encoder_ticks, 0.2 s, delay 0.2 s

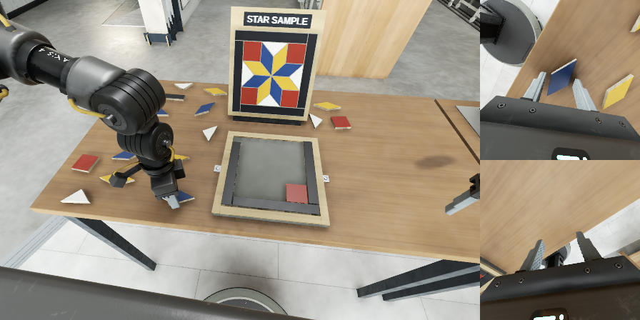R joints 128 70 -127 126 -82 10 -14, 380 -451 86, 0 1 -100, -39 -92 0, 62. L joints 105 32 -114 137 -70 -3 128, 376 220 25, 0 1 -100, 90 44 0, 53. Torso joints 679. Base. Head 8 52. Camera 125 10 522, 61 9 -79, 14 -99 0
3505,2840,598,3485,1120,2158,1890,62,3241,2413,751,3608,1248,2016,3503,53,679,0,0,2048,2139,2639

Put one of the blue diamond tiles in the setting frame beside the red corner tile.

3505,2841,598,3485,1120,2157,1890,62,3225,2411,746,3602,1250,1999,3498,53,679,0,0,2048,2140,2639
